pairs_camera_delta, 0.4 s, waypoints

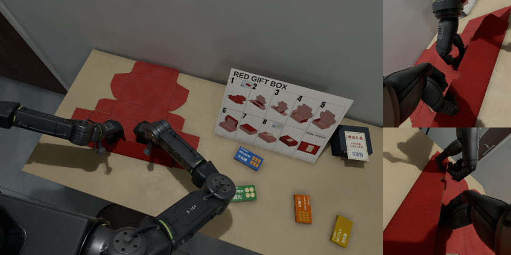R -198 44 1081, 0 39 92, -84 -51 21, 4, tips 13 31 105, 18 47 106, 3 48 105, -10 48 102, -24 50 92. L -295 39 1051, -4 42 91, -69 64 -33, 6, tips 16 -14 91, 17 -27 66, 5 -37 62, -8 -34 55, -18 -33 50. Base. Camera 1027, 0 -39 -92

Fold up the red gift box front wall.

R: position x=+1 y=+4 z=+7 rotation rx=-0.2 ry=+0.0 rz=+0.0 grip=+5 thumb thumb_x=+3 thumb_y=-5 thumb_z=+1 index index_x=+0 index_y=+1 index_z=+0 middle middle_x=+0 middle_y=+0 middle_z=+0 ring ring_x=+0 ring_y=+0 ring_z=+0 little little_x=+0 little_y=+1 little_z=+0 | L: position x=-3 y=+10 z=-12 rotation rx=+0.0 ry=+0.0 rz=+0.0 grip=-2 thumb thumb_x=-2 thumb_y=-2 thumb_z=-1 index index_x=+0 index_y=-1 index_z=+1 middle middle_x=+0 middle_y=+0 middle_z=+0 ring ring_x=+0 ring_y=+0 ring_z=+0 little little_x=+0 little_y=+0 little_z=+0 | base forward=+0 left=+0 turn_left=+0.0
